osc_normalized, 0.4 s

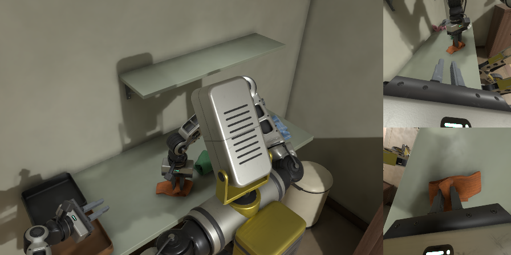R 347 -15 30, 2 1 -100, 71 70 2, 17. L 353 275 141, 20 -94 -28, -91 -8 -40, 17. Base. Camera -303 468 917, 61 -52 -60, -65 -76 0

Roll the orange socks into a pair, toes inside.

[-0.029, -0.026, -0.004, 0.069, -0.058, 0.032, 0.87, 0.000, 0.000, 0.000, 0.000, 0.000, 0.000, 0.68, 0.000, 0.000, 0.000]
